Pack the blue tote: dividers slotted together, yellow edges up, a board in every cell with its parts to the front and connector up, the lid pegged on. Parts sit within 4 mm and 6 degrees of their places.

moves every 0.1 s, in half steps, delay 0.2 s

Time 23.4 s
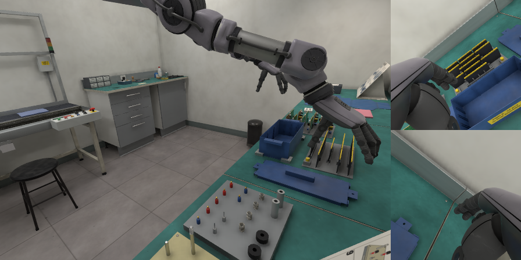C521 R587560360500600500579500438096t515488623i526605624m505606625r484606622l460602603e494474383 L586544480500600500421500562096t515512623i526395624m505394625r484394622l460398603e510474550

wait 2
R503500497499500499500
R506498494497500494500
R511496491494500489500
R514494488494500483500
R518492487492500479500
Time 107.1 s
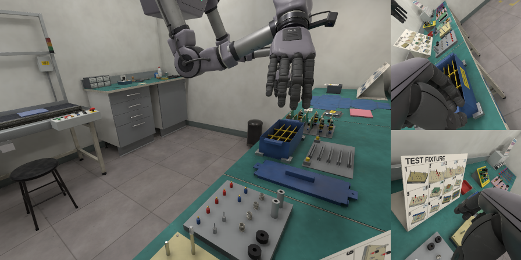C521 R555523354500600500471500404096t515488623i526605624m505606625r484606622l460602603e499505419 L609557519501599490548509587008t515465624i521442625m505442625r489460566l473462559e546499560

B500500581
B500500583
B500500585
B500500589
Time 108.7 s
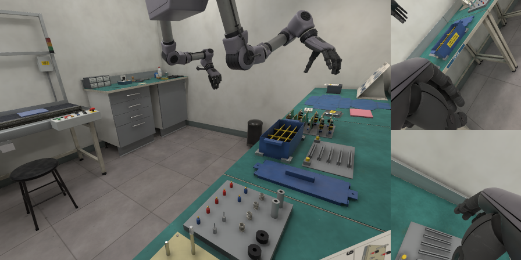C521 R631523467500600499561500421096t515488623i526605624m505606625r484606622l460602603e546505459 L528557607509599494457509590008t515465624i521442625m505442625r489460566l473462559e458499579

B500500555
B500500550
B500500543
B500500536
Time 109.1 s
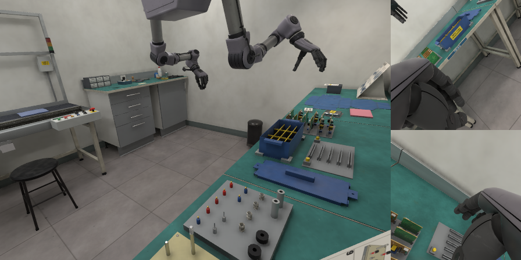C521 R632523493500600500574500433096t515488623i526605624m505606625r484606622l460602603e549505470 L506557613510599496442509581008t515465624i521442625m505442625r489460566l473462559e442499573

B500500529
B500500522
B500500514
B500500507
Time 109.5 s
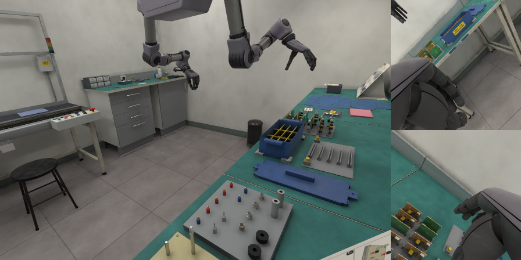C521 R630523509500600500581500442096t515488623i526605624m505606625r484606622l460602603e550505477 L492557614510599497433509574008t515465624i521442625m505442625r489460566l473462559e433499568

hold
hold
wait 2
Rr501484501l501495502
Rr504456492l506472506
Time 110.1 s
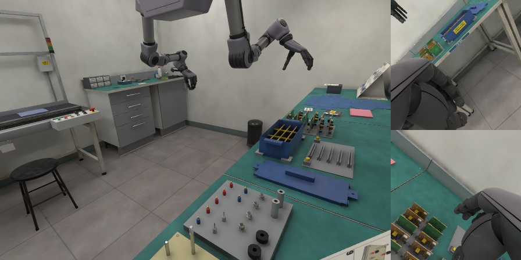C521 R630523513500600500583500444096t515488623i526605624m505606625r484606622l460602603e550505479 L489557614510599497431509572008t515465624i521442625m505442625r489460566l473462559e431499567

Rr505438465l512443491
Rr503451447l512442462
Rl506465453
Rl501492468
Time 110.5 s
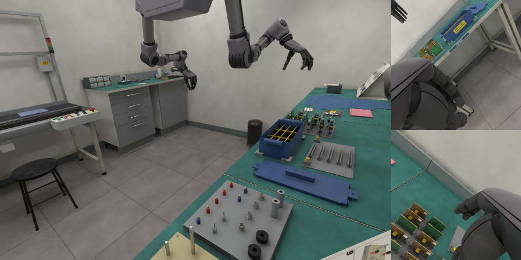C521 R630523513500600500583500444096t515488623i526605624m505606625r488562613l467573609e550505479 L488557614510599498431509572008t515465624i521442625m505442625r489460566l473462559e431499567

Rr500499493l499502487
Rt500501500i500499500m500499500r500501496l500500495
R500506500t500503501
R501516499t500509503i500496502m500495501r500500498l500500498
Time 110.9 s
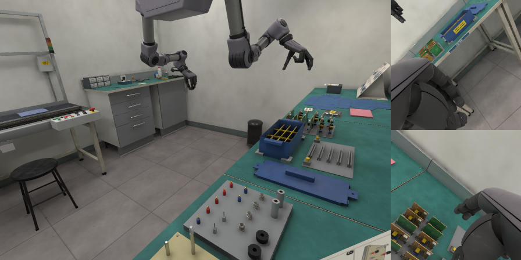C521 R630523513500600500583500444096t515488623i526605624m505606625r489539569l473538563e550505479 L488557614510599498431509572008t515465624i521442625m505442625r489460566l473462559e431499567

R503532497t500506501i500496501m500498500r500500499
R504544493499500499500t500505501i499493501m500495500
R504552493t500503500i499493500m500494500
R504552493500500497500t500504500i500495499m500491500l500499500
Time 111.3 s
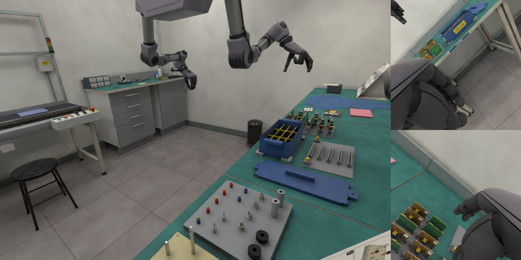C521 R630526513500600500583500444093t515495625i526602626m505603626r489540566l473538559e550506478 L488557614510599498431509572008t515465624i521442625m505442625r489460566l473462559e431499567

R504554493500500497500t500507500i500497498m500489500
R504554493t500509500i500495499m500489500
R504556493499500499500t500509500i499493500m500489500
R504556496t500509500i499491500m500495500
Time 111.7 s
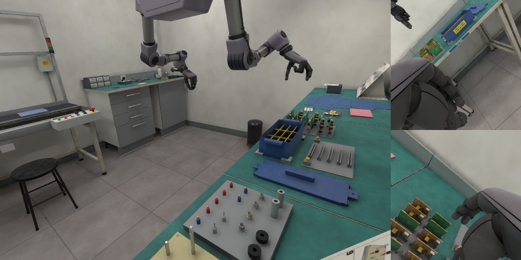C521 R631537511501600499583498444079t515500625i525592626m505594626r489540566l473537559e548507474 L488557614510599498431509572008t515465624i521442625m505442625r489460566l473462559e431499567

R503556494499502499500t500509500i499490500m500495500
R503556494500502497500t500508500i499490500m500494500
R504556493500500497500t500508500i499490500m500491500
R504556493t500509500i499489500m500489500
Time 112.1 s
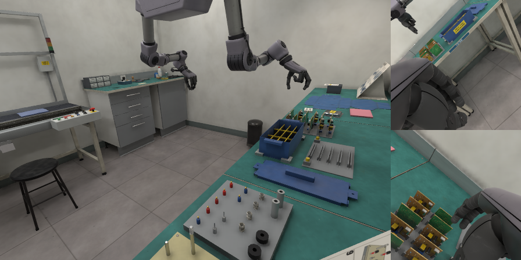C521 R632549510502600498582497443058t515510625i524583626m505584626r489540566l473537559e548507472 L488557614510599498431509572008t515465624i521442625m505442625r489460566l473462559e431499567

R507552493499500499500t500509499i499489499m500489499
R507552493t500510500i499493500m500489500
R506552494500500497500t500511500i499494500m500489500
R503552497t500509500i500495500m500495500
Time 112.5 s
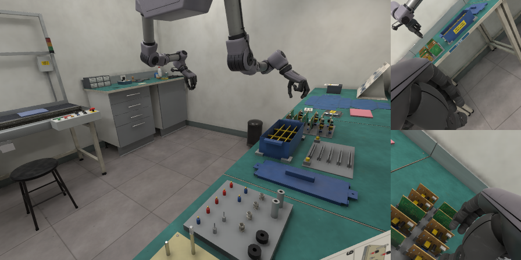C521 R633560509503600497582496443035t515521625i523570626m505572626r489540566l473537559e548507471 L488557614510599498431509572008t515465624i521442625m505442625r489460566l473462559e431499567

R501550499t500504500i500495500m500495500
R503548500t500502499i500497499m500498499
R500546500t500506498i500496499m500495499r500500499
R499544499t500501500i500499500m500499500r500500501
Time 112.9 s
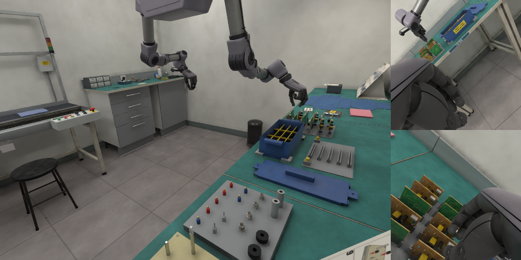C521 R634571508504600497582495443017t515531625i522563626m505563625r489540566l473537559e549507472 L488557614510599498431509572008t515465624i521442625m505442625r489460566l473462559e431499567

R500532500
R503520500r500500501
R501510501m500501500
hold
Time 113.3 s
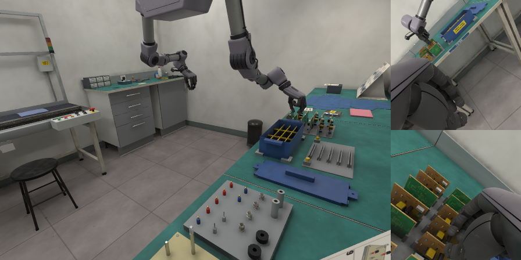C521 R634579508504600497582495443012t515533624i522561625m505560625r489540566l473537559e551506474 L488557614510599498431509572008t515465624i521442625m505442625r489460566l473462559e431499567

hold
hold
R499502499
R499506499
R499510499
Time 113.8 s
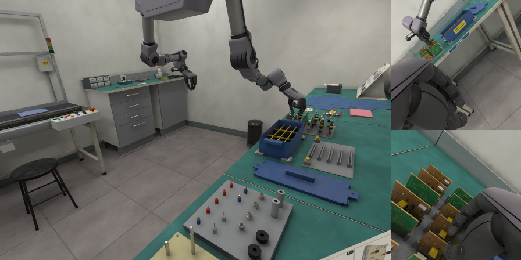C521 R634581508504600497582495443014t515532625i522561625m505561625r489540566l473537559e552506475 L488557614510599498431509572008t515465624i521442625m505442625r489460566l473462559e431499567

R500512500
R499514501
R499514501
R499510501
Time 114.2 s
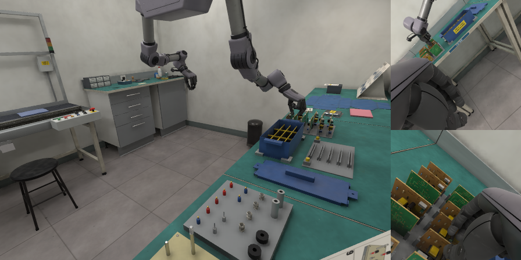C521 R634583508504600497582495443014t515532625i522561625m505561625r489540566l473537559e552506475 L488557614510599498431509572008t515465624i521442625m505442625r489460566l473462559e431499567

R500506500
hold
R500502500
hold
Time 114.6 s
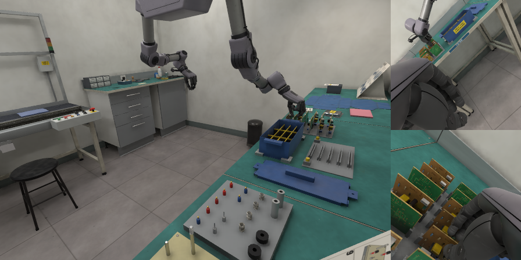C521 R633585508504600497582495443014t515532625i522561625m505561625r489540566l473537559e553506476 L488557614510599498431509572008t515465624i521442625m505442625r489460566l473462559e431499567

hold
Rt500503500i500498500m500499500
Rt500506500i499495500m500495500
Ri499495500
Rt500506500i499494500m500495500
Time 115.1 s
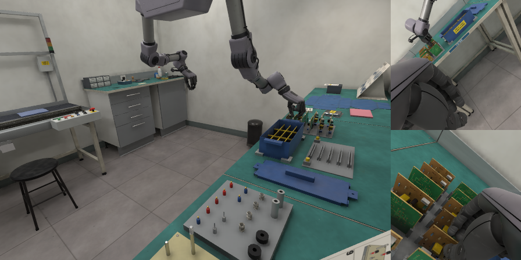C521 R633585508504600497582495443012t515533625i522560626m505561625r489540566l473537559e553505476 L488557614510599498431509572008t515465624i521442625m505442625r489460566l473462559e431499567

Rt500505500i499494500m500495500
Rt500505500m500495500
Rt500502499i500497499m500499500
Rt501515494i499491496m500495497r500500498l500501499
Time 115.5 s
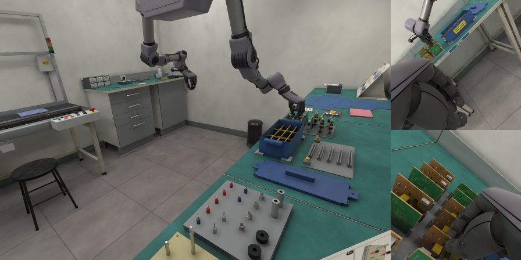C521 R633585508504600497582495443000t515540625i521554626m505554625r489540566l473537559e553505476 L489557614510599497431509572008t515465624i521442625m505442625r489460566l473462559e431499567

Rt503528487i499485493m500489493r500500497l500500498
Rt505535480i498480490m500484490l500500497
Rm500485491r500500497
Rt505533481i498480490m500485491r500500497l500500498
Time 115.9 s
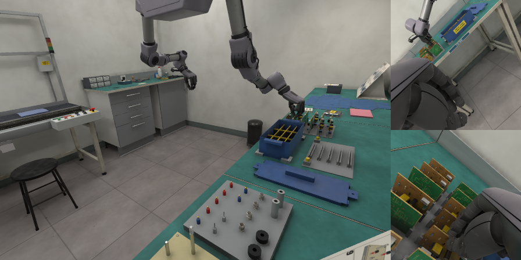C521 R633585508504600497582495443000t515542624i521553626m505553625r489540564l473538558e553505476 L488557614510599497431509572008t515465624i521442625m505442625r489460566l473462559e431499567

R500494500t505533482l500500498
R501488501r500500497l500500498
R501480501499502501500
R500474500t506533482r500501497l500501498
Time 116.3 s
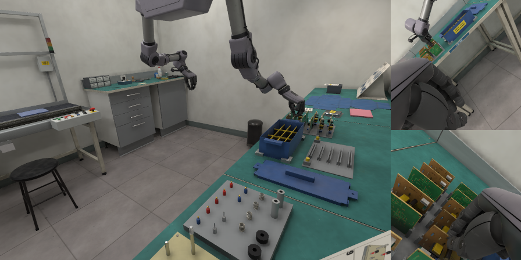C521 R633584508505600497582495443000t515543624i521553626m505553625r489540561l473537555e552506476 L488557614510599497431509572008t515465624i521442625m505442625r489460566l473462559e431499567

R499468501500500500500
R499468499
R500464500r500501498l500501498
R501458501
